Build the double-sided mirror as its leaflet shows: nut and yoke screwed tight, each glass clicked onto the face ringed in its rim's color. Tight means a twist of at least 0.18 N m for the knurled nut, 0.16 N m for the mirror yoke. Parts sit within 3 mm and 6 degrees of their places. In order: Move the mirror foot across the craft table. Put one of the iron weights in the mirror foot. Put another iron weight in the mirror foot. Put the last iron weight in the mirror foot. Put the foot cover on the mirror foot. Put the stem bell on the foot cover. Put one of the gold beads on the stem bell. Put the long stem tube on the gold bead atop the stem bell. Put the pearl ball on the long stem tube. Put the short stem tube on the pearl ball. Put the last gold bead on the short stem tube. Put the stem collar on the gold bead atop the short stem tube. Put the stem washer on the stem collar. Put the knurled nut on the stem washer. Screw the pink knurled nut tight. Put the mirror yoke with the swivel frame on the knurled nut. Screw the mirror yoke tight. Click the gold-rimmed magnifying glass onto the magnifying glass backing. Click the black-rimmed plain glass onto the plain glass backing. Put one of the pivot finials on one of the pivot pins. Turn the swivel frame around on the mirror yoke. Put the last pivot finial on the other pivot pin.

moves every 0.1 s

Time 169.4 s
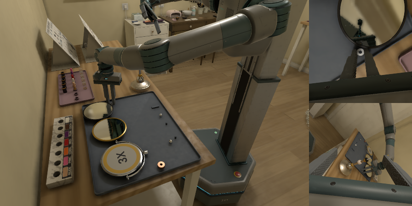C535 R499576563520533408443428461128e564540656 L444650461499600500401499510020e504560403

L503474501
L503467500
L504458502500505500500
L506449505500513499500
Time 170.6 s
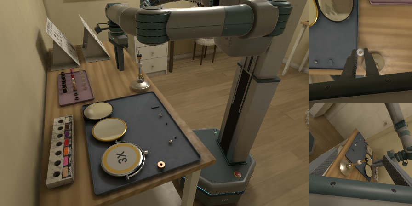C535 R499576563520533408443428461128e564540656 L459607480499600500453500588020e501537404

L528465531500546500500
L528464532500546500500
L530464535500546499500
L532463538500545499500
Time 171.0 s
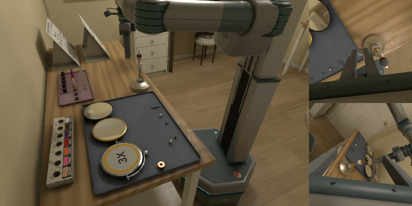C535 R499576563520533408443428461128e564540656 L469595491499600500506500600020e500530410

L534468540500541500500
L534478540500533500500
L529493533500522500500
L521509523
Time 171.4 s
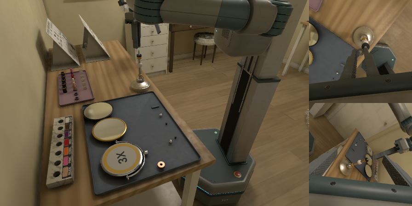C535 R499576563520533408443428461128e564540656 L479589504499600499542501591020e499525420

L512514512
L506511504
hold
L501500499500500500500
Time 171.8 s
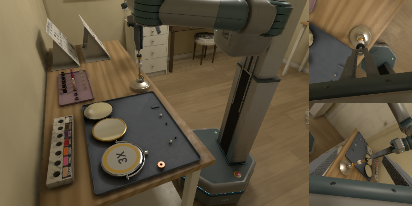C535 R499576563520533408443428461128e564540656 L481593506500600500543500590020e498528423

hold
hold
hold
L501501500
L501503500
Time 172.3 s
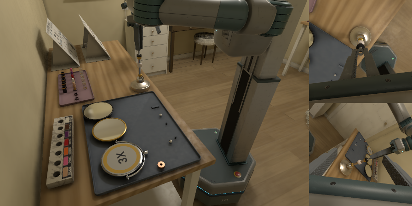C535 R499576563520533408443428461128e564540656 L481593507500600500543500590020e498528423

L501505500
L501505500
L501505499
L501505499
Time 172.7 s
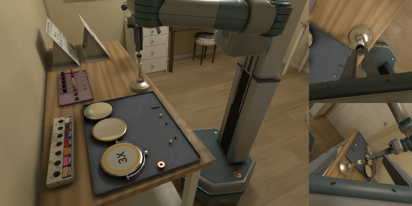C535 R499576563520533408443428461128e564540656 L481595507500600500543501590020e498529423

hold
hold
hold
hold
L501503499
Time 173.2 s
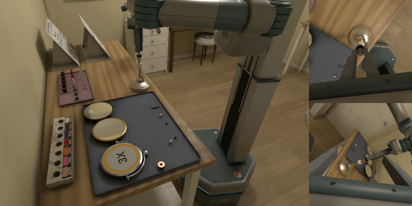C535 R499576563520533408443428461128e564540656 L480596507500600500543500590020e498530423

L501508499
L502511499
L502511499
L501507499
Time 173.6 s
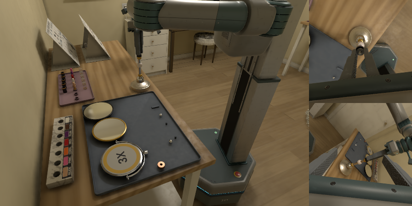C535 R499576563520533408443428461128e564540656 L481600507500600500543500590020e498532423

hold
hold
hold
L502499499500500500517
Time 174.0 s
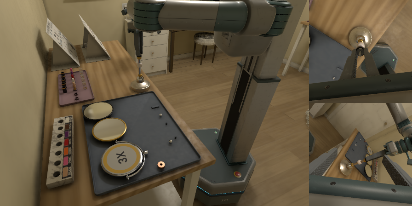C535 R499576563520533408443428461128e564540656 L480600507500600500543500590020e498532423

hold
hold
hold
L503499498
L513495493
